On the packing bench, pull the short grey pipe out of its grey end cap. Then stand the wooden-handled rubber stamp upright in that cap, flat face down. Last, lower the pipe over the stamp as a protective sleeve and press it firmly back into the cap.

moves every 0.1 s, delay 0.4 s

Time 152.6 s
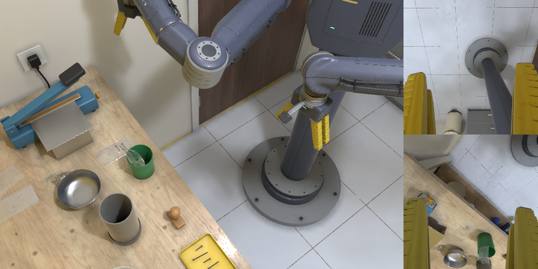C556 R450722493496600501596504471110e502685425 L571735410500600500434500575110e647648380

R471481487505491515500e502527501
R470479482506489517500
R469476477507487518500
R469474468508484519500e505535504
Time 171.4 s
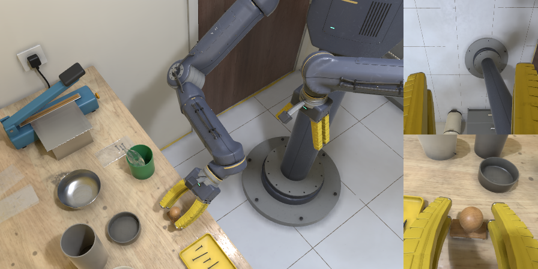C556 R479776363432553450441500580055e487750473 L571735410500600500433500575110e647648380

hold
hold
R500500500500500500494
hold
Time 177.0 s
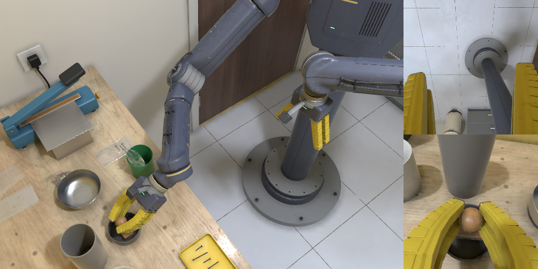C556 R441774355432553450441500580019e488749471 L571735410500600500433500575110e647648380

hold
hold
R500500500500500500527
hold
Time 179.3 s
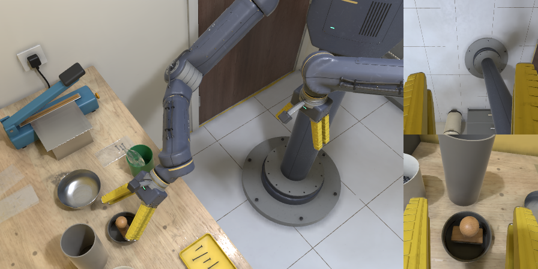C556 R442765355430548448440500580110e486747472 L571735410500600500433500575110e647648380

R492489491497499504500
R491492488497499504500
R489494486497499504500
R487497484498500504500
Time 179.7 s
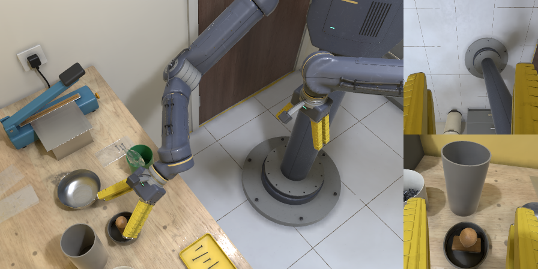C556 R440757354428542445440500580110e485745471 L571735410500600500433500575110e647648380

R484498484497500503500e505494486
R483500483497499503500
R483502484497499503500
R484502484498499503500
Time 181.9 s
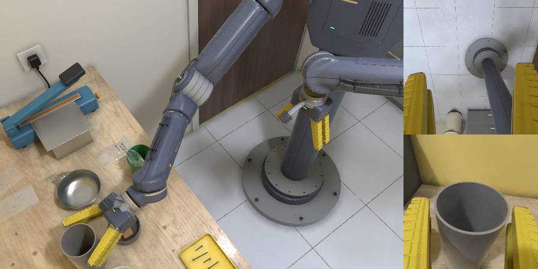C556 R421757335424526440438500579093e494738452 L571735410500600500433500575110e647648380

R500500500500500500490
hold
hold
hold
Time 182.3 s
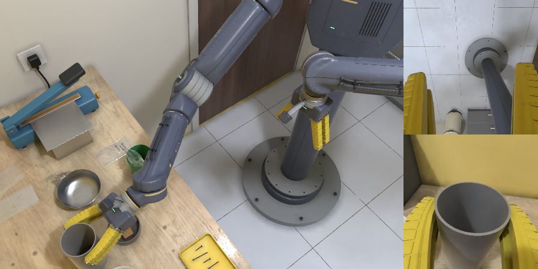C556 R421757335424526440438500579086e494739452 L571735410500600500433500575110e647648380

hold
R500499500
R500497500
R500494499
R500490499
R500487500
R500485501
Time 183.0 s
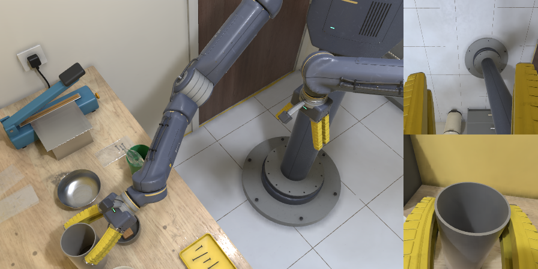C556 R421756335424526440438500579085e494738452 L571735410500600500433500575110e647648380

R500483502e492494504
R501481502e491493505
R502480502
R503479503
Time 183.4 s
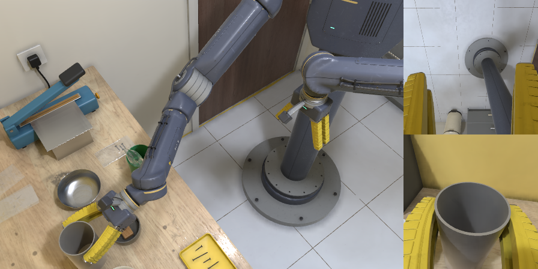C556 R421752335424526440438500579085e492737452 L571735410500600500434500575110e647648380

R504478504
R506478506
R507478508
R509480509
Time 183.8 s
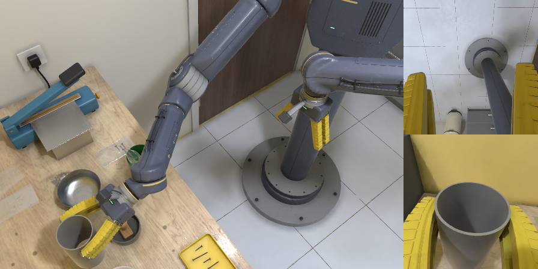C556 R422744336424526440438500579085e489735454 L571735410500600500433500575110e647648380

R511482511
R513484513e489499514
R515487514
R516489515
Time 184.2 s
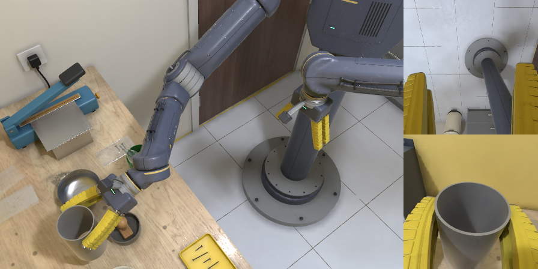C556 R425735339424526440438500578085e486734458 L571735410500600500433500575110e647648380

R517492515
R516494515
R514499514
R513502513
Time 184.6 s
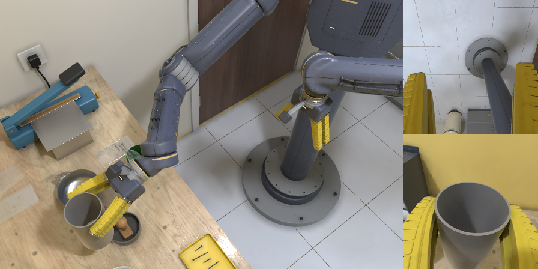C556 R431729345424526440438500578085e482735464 L571735410500600500434500575110e647648380

R511504512
R510506510e497503509
R508507507
R507510505
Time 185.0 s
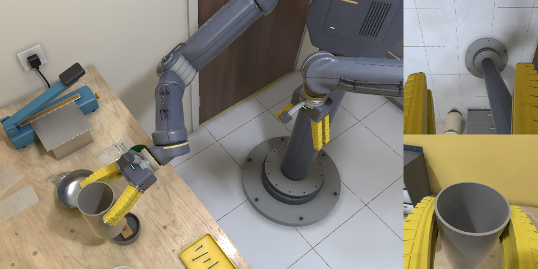C556 R438728351424526440438500578085e480737469 L571735410500600500433500575110e647648380

R505511504
R503512503
R501513503
R501515502
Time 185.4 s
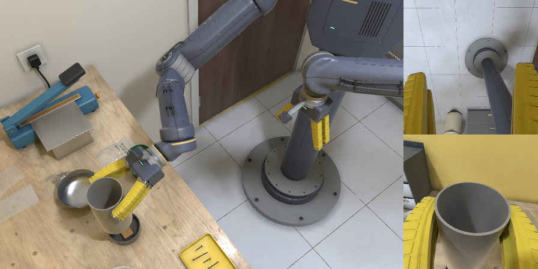C556 R441731354424526440438500579085e479739473 L571735410500600500433500575110e647648380

R501515501
R501514501
R501514501
R501514500e502504503
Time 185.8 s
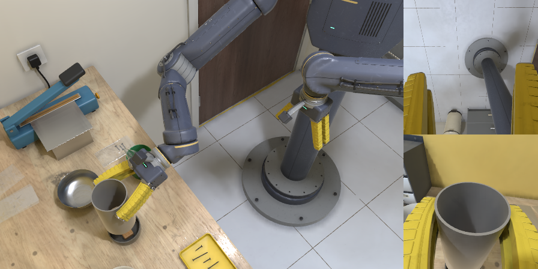C556 R442736356424526440438500578085e480741474 L571735410500600500433500575110e647648380

R500513500e501503502
R499511500
R499509500
R500508500
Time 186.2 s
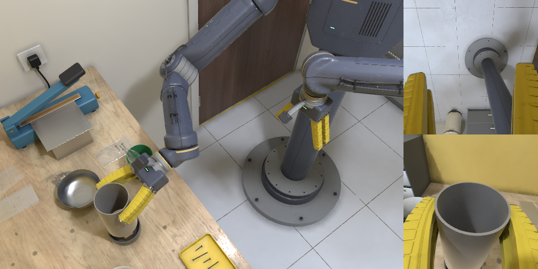C556 R443743356424526440438500578085e482744476 L571735410500600500433500575110e647648380

R500505500
R500503500
hold
hold
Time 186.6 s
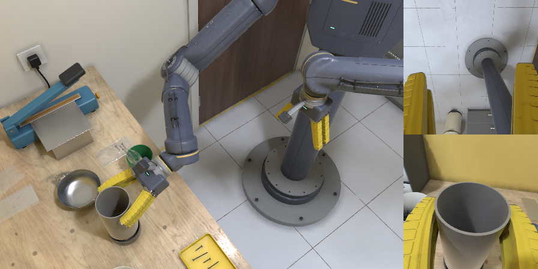C556 R442747356424526440438500579085e483746476 L571735410500600500433500575110e647648380

hold
R501500500
R501501500
R501502501
R500502501
R500503500
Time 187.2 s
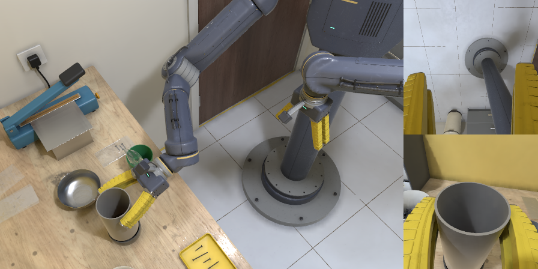C556 R442748356424526440438500579085e483746476 L571735410500600500433500575110e647648380

R500504499
R500504500
R500503500
R500503500
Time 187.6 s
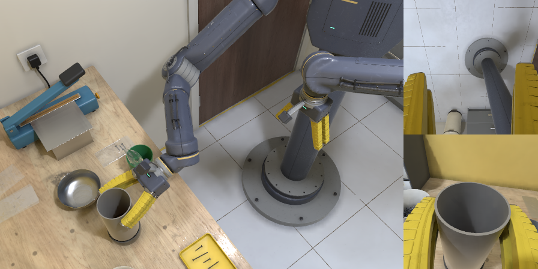C556 R442749356424526440438500578085e483747476 L571735410500600500434500575110e647648380

R500503500
R500503500
R501502500
R501501500
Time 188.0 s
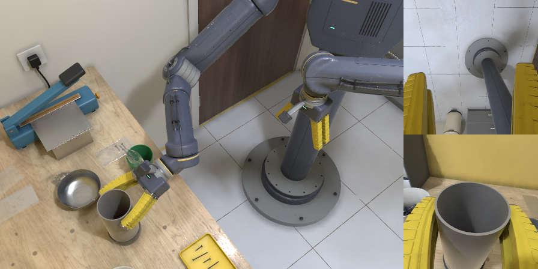C556 R442750356424526440438500579085e484747476 L571735410500600500433500575110e647648380

hold
R500500500
hold
hold
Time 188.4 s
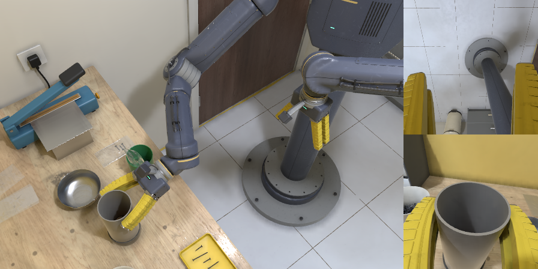C556 R442751356424526440438500579085e484748476 L571735410500600500433500575110e647648380

R500501500
R500502500
R500503500
R501504500
R501504500
R501504501
R500504501
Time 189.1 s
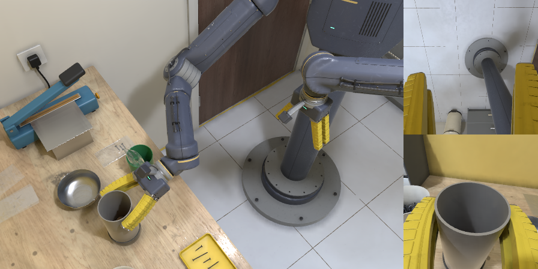C556 R442752356424526440438500579085e484748477 L571735410500600500433500575110e647648380

R500503501
R499503500
R499502500
R500502500
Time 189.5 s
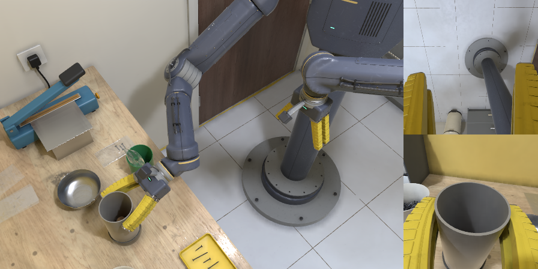C556 R443754356424526440438500578085e485749477 L571735410500600500433500575110e647648380

R500502500
R500503500
R500503500
hold
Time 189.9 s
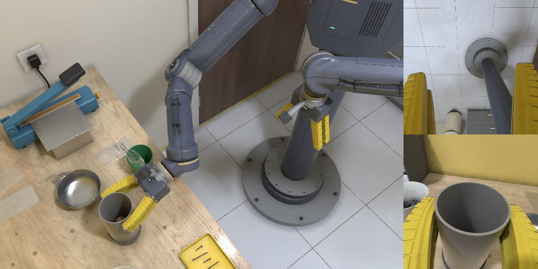C556 R443755356424526440438500579085e485750477 L571735410500600500433500575110e647648380

R500504500
R500505500
hold
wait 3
R500506500
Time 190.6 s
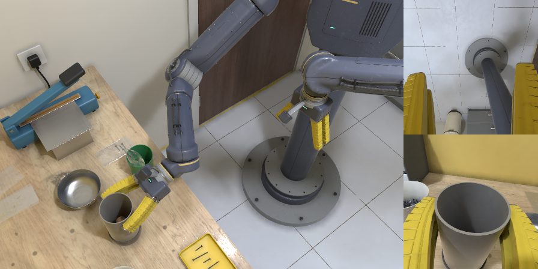C556 R443755356424526440438500579085e486750477 L571735410500600500433500575110e647648380

R500507500
R500508500
R500509500
R500510500
hold
R500511501
R500512501e499501502
hold
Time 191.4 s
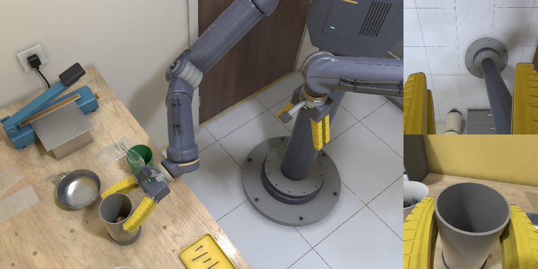C556 R442756356424525440438500579085e486750477 L571735410500600500433500575110e647648380

hold
hold
hold
R500512501
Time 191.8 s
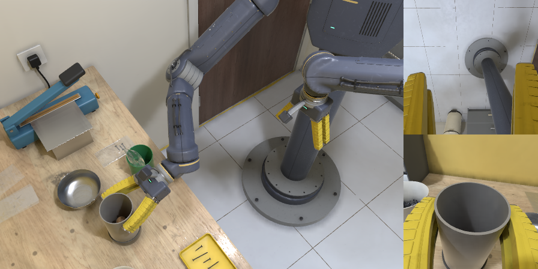C556 R443756356424525440438500579085e486750477 L571735410500600500433500575110e647648380

R500513501
R500514501
R500514501
R500514501
hold
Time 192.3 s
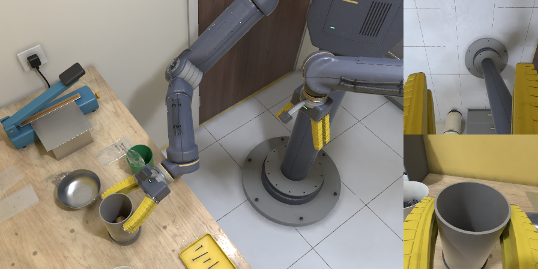C556 R443756356424525440438501579085e486750477 L571735410500600500433500575110e647648380

hold
hold
R500511501
R500509501
R500507501
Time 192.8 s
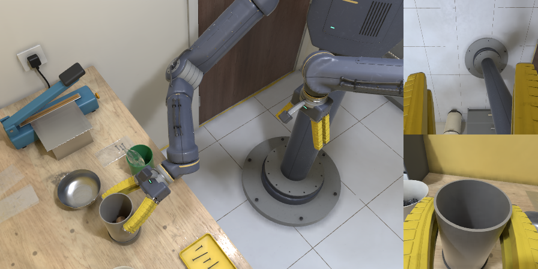C556 R443757356424525440438500578085e486750477 L571735410500600500433500575110e647648380

R500504501
R500501501
R500499501
R500497500
R500495500
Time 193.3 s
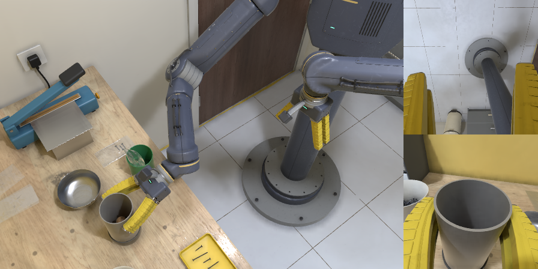C556 R443757356424525440438500578085e486750477 L571735410500600500433500575110e647648380

R500494499
R500494500
R500495499
hold
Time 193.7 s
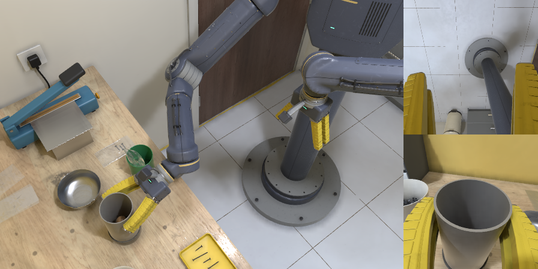C556 R443757356424526440438500579085e485750477 L571735410500600500434500575110e647648380

R500498499
R500498500
hold
hold
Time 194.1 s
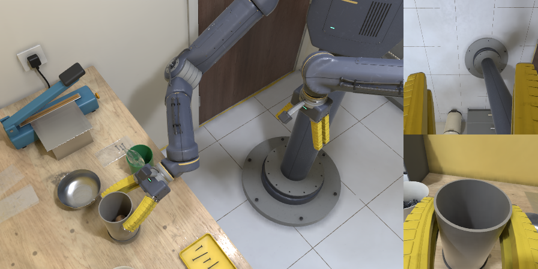C556 R443755356424526440438500579085e485749477 L571735410500600500433500575110e647648380

R500499500
hold
hold
R501500500
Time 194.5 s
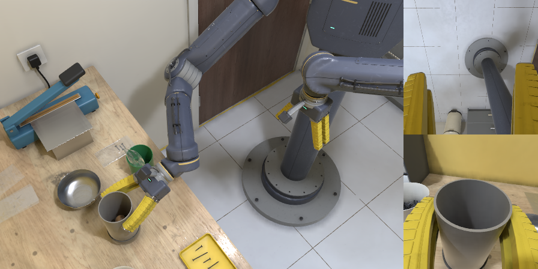C556 R443754356424526440438500579085e485749477 L571735410500600500433500575110e647648380

R501501500
R500502500
R499502500
R500503501
R500503501
R501503501
R501503500
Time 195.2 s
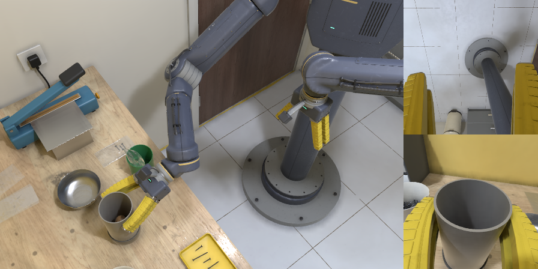C556 R442755356424526440438500579085e485749477 L571735410500600500433500575110e647648380

R501503500
R500502500
R499501500
R499502500
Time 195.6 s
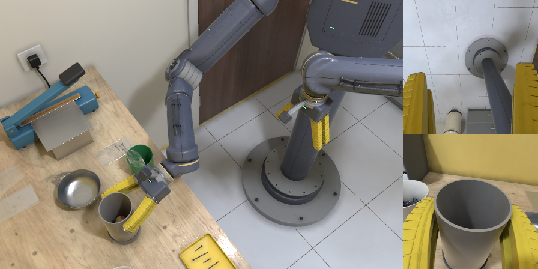C556 R443756356424526440438500579085e486750477 L571735410500600500433500575110e647648380

hold
hold
R500502500
hold
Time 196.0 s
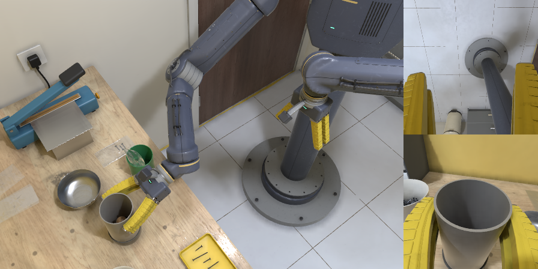C556 R443757356424526440438500578085e486750477 L571735410500600500433500575110e647648380

hold
R500503500501500500522
hold
hold
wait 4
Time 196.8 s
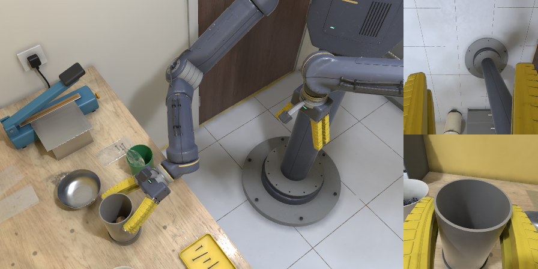C556 R443758356424526440438500578098e486751477 L571735410500600500433500575110e647648380

hold
R501499501
R502498503
R505497505
R508496506
R511495508
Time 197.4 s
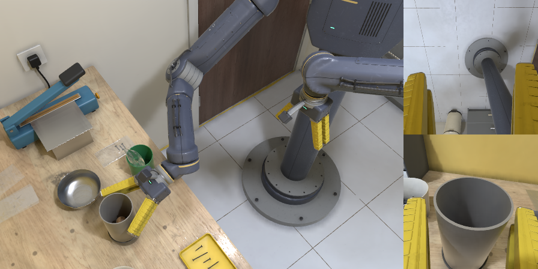C556 R443758356424526440438500578110e486750477 L571735410500600500433500575110e647648380

R514493510e496499508
R517490512e495499508
R519488513e496499508
R520486515e496499509
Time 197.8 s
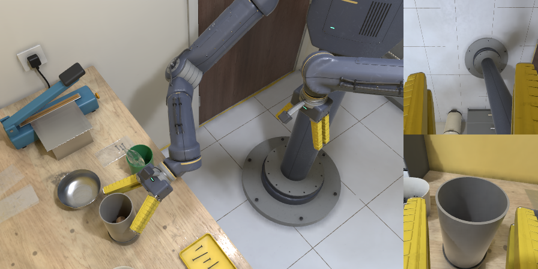C556 R445757358424526440438500578110e486751479 L571735410500600500434500575110e647648380

R521484517e495499509
R521483517e496498507
R520482516e496498506
R520482516e496497505
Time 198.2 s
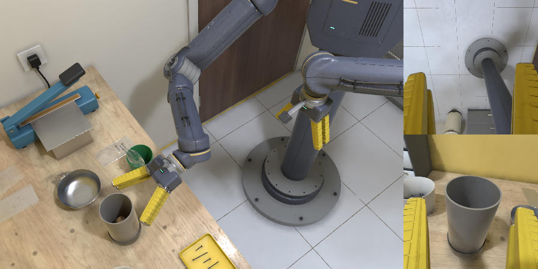C556 R453752363424526440438500578110e483751483 L571735410500600500433500575110e647648380

R519483516e496497503
R517485514e497497502
R513487511e498498500
R509491507e499498499
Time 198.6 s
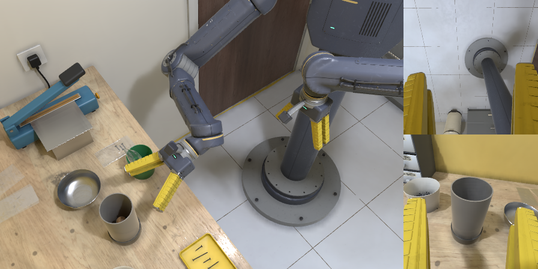C556 R461745370424526440438500578110e481750486 L571735410500600500433500575110e647648380

R505494504
hold
hold
R500500500
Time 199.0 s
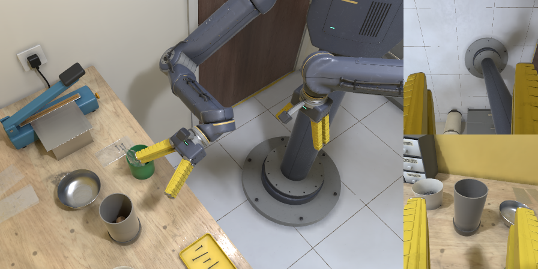C556 R468739376424526440438500578110e480749487 L571735410500600500433500575110e647648380

hold
hold
hold
hold
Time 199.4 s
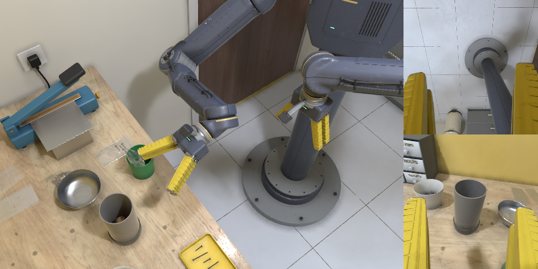C556 R469738376424526440438500578110e480748487 L571735410500600500433500575110e647648380

hold
hold
hold
hold
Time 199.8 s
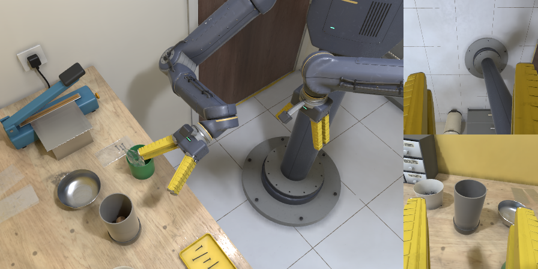C556 R469738376424526440438500578110e480749487 L571735410500600500433500575110e647648380

hold
hold
hold
hold
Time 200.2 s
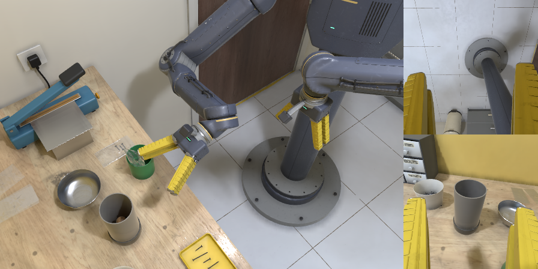C556 R469738376424526440438500578110e480749487 L571735410500600500433500575110e647648380

done
